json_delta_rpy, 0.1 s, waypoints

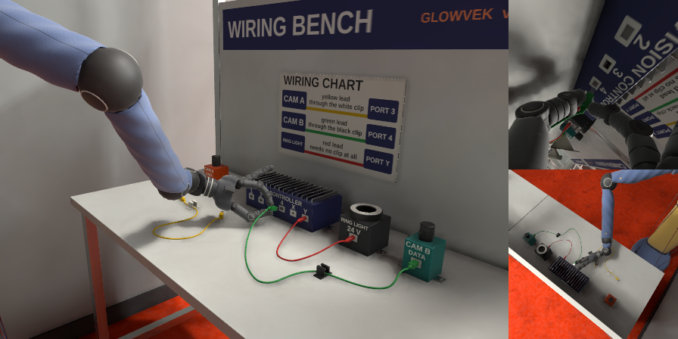R 901 -552 59, 78 -54 -33, 54 29 79, 65, tips 0 -23 178, 15 127 155, -15 3 170. Base. Camera 86 -1428 518, 63 73 -28, 76 -65 1

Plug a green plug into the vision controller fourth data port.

{"arm": {"position": {"x": 11.5, "y": -0.3, "z": -6.1}, "rotation": {"roll": 0.1, "pitch": -0.9, "yaw": 0.5}, "grip": 0.33, "thumb": {"thumb_x": 0.0, "thumb_y": 11.4, "thumb_z": -4.2}, "index": {"index_x": 0.0, "index_y": 0.6, "index_z": 0.3}, "middle": {"middle_x": 0.0, "middle_y": -12.3, "middle_z": -6.7}}, "base": {"forward": -0.1, "left": 0.0, "turn_left": 0.0}}
